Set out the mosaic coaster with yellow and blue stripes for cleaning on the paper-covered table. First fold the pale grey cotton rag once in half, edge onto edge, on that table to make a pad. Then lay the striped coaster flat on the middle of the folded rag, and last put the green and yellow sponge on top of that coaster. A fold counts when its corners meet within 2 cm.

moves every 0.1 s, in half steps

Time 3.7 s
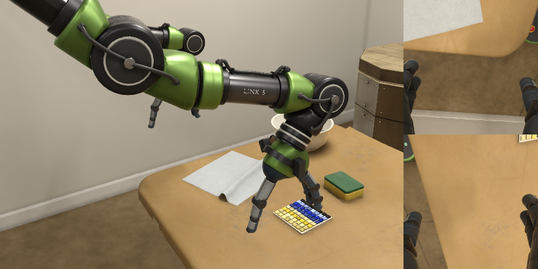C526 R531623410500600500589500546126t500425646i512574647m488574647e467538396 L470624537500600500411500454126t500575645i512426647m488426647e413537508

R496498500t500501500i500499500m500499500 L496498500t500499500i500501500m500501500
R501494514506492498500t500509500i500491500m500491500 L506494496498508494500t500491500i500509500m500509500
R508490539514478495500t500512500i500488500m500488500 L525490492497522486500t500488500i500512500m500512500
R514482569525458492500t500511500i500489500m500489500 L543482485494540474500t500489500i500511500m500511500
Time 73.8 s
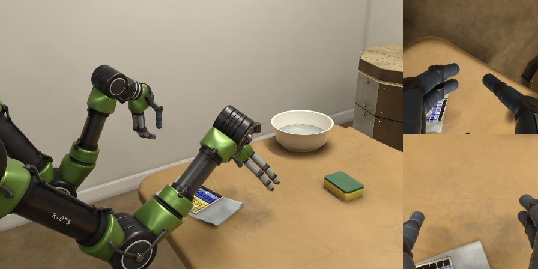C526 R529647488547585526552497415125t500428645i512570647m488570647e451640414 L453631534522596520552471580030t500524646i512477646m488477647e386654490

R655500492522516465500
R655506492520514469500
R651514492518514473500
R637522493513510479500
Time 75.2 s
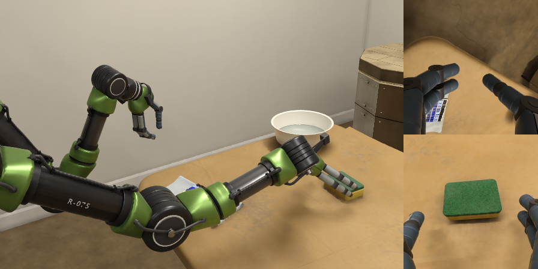C526 R578653486569565531541500409125t500428645i512570647m488570647e470625413 L453631534522596520552471580030t500524646i512477646m488477647e386654490

hold
R498498502
hold
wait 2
R510506503t500503501i500498501m500498501
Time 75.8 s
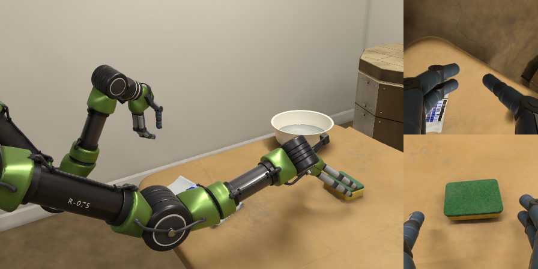C526 R578653487569565531541500409125t500428645i512570647m488570647e470625413 L453631534522596520552471580030t500524646i512477646m488477647e386654490

R520516507t500509503i500494502m500494502
R529524510t500503501i500498501m500498501
R531530512498500500500t500508502i500494501m500494501
R531526510t500513502i500490502m500490502
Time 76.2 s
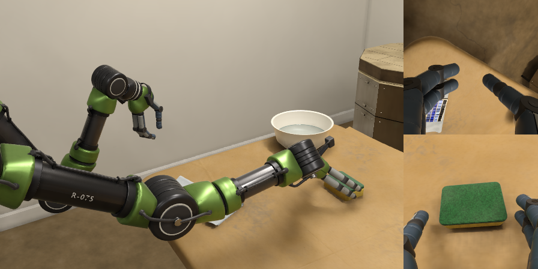C526 R581656488569565531541501409116t500434647i512567648m488567648e474619415 L453631534522596520552471580030t500524646i512477646m488477647e386654490

R527522510t500516502i500488502m500488502
R520516505500502500500t500496498i500503499m500503499
R512510503t500488496i500508497m500507497
R504504500t500487497
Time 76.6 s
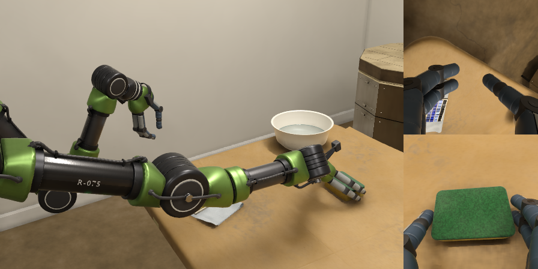C526 R587661490569565531541500409107t500439647i512562648m488562648e479608418 L453631534522596520552471580030t500524646i512477646m488477647e386654490

hold
hold
Rm500501500
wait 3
Rt500508500i500491500m500491500
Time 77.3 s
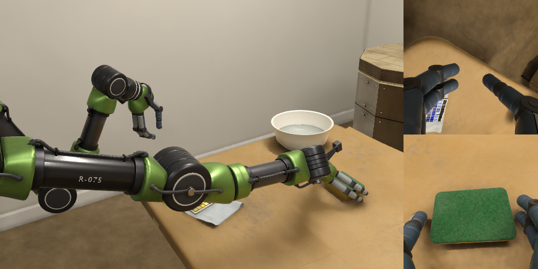C526 R587661490569566530540500409117t500432646i512567646m488566646e480606418 L453631534522596520552471580030t500524646i512477646m488477647e386654490

Rt500512500i500487500m500488500
Rt500511500i500487500m500488500
Rt500511500i500488500m500488500
Rt500511500i500488500m500488500
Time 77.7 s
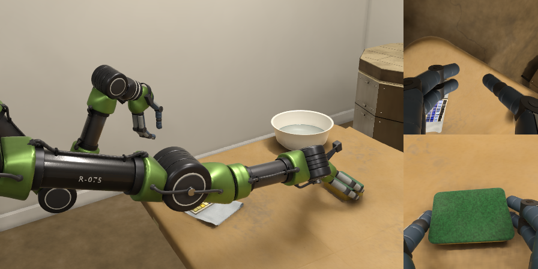C526 R587661490569566530540500409089t500446646i512552646m488552646e480606418 L453631534522596520552471580030t500524646i512477646m488477647e386654490

Rt500510500i500494500m500495500
Rt500505500i500494500m500495500
Rt500499500m500495500
hold
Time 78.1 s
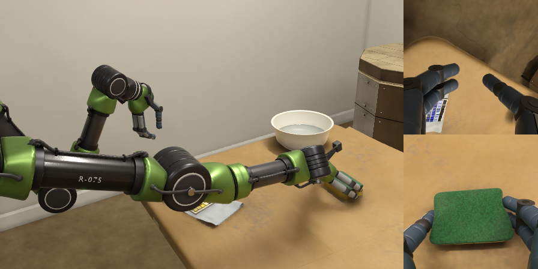C526 R587661490569566530540500409083t500448645i512547646m488549646e480606418 L453631534522596520552471580030t500524646i512477646m488477647e386654490

Rt500501500i500499500m500499500
Rt500507500i500497500m500497500
Rt500511500i500494500m500495500
Rt500512500i500492500m500493500
R496498498t500511500i500492500m500492500
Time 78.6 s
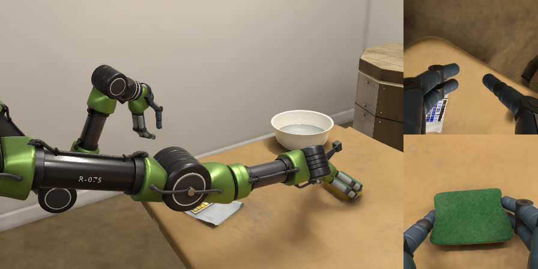C526 R587661490569566530540500409077t500452645i512545646m488548646e480606418 L453631534522596520552471580030t500524646i512477646m488477647e386654490

Rt500510500i500492500m500491500
Rt500510500i500492500m500491500
Rt500508500
Rt500506500i500494500m500494500
Rt500504500i500496500m500495500
Rt500503500m500496500
Rt500502500i500497500m500497500
Ri500498500
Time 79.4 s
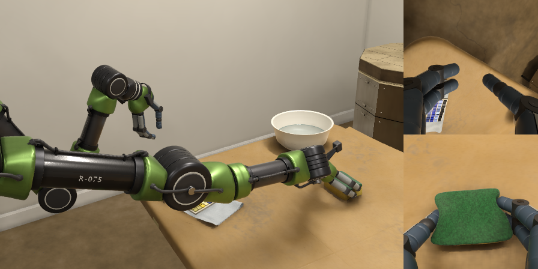C526 R587661490569565530540500409070t500455646i512541647m488544647e480605418 L453631534522596520552471580030t500524646i512477646m488477647e386654490

R492496495t500502500m500498500
hold
Ri500498500
Rt500504500i500497500m500496500
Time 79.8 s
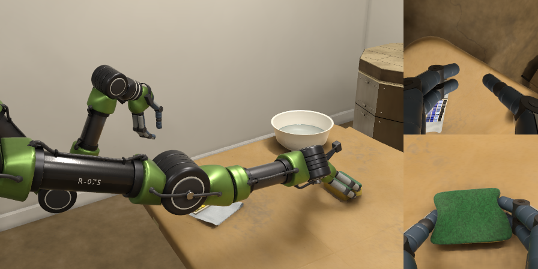C526 R587661490569566530540500409073t500453646i512542647m488545647e479608418 L453631534522596520552471580030t500524646i512477646m488477647e386654490

Rt500507500i500495500m500494500
Rt500508500i500494500m500493500
R496494498
R490478497m500495500
R482458499500498500500t500505500i500496500m500496500
R460438499500496500500t500503500i500497500m500497500
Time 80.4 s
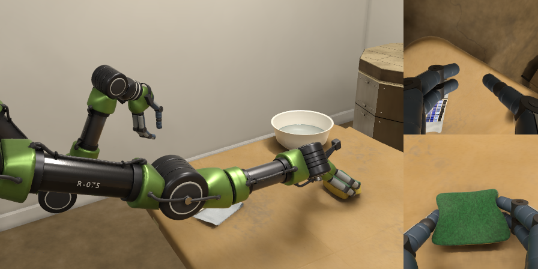C526 R586658490569566531541500409069t500456646i512541647m488543647e478611417 L454631534522596520552471580030t500524646i512477646m488477647e386654490

R438424498500494500500i500498500
R412430496500492500500t500502500i500499500m500498500
R384450494500490500500
R362474495500488500500t500502500
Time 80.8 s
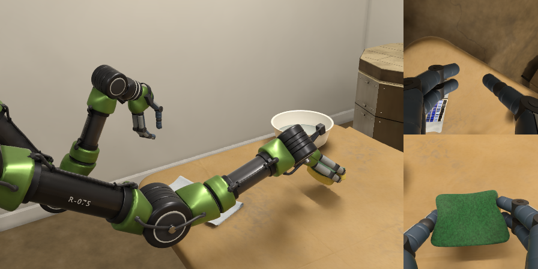C526 R575647489568566533544500410071t500455646i512541647m488544647e468626414 L453631534522596520552471580030t500524646i512477646m488477647e386654490

R350492496500486500500
R348496498500486500500t500505500i500496500m500495500
R346500498500484500500t500508499i500495499m500493499
R346500498500484500500t500509499i500494499
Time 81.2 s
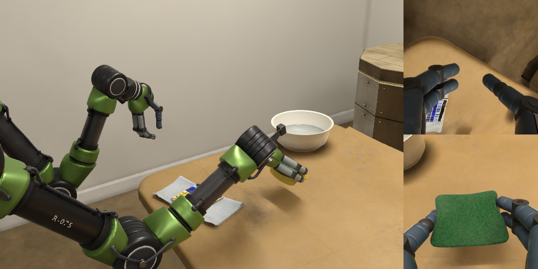C526 R546645489565565539552500415072t500454646i512541647m488544647e452642409 L453631534522596520552471580030t500524646i512477646m488477647e386654490

R346500498500484500500
R348498498500486500500t500505500i500497500m500496500
R348500498500486502500t500503500
R348500498500486502500i500498500
